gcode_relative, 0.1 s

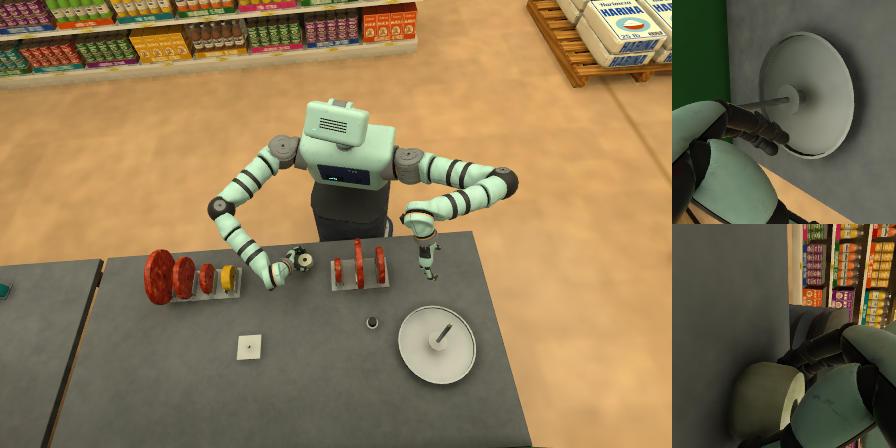R 415 -104 821, -26 59 -76, -91 -41 0, 56, tips 13 7 105, 20 81 107, 5 70 105. L 437 345 1037, -28 53 -80, -93 6 36, 75, tips 13 4 104, 20 -83 106, 5 -83 105. Base. Camera 935 207 2051, -49 -16 -86, -21 98 -6

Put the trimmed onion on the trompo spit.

T1 G91 G1 X0.0 Y-0.1 Z0.5 A0.0 B0.0 C0.0 S39.3
T1 M100 (index) 0.0 -1.1 0.4
T1 M100 (middle) 0.0 -1.5 -0.1
